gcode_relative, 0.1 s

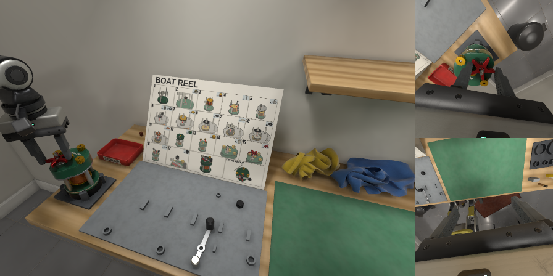R 370 -330 362, 0 0 -100, 0 -100 0, 110. L 413 478 150, 0 0 -100, -53 85 0, 46. Base. Head 13 36. Camera 126 20 481, 79 18 -58, 23 -97 0

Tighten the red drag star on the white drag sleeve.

T2 G91 G1 X0.7 Y0.6 Z0.0 A0.0 B0.0 C-9.2 S36.3
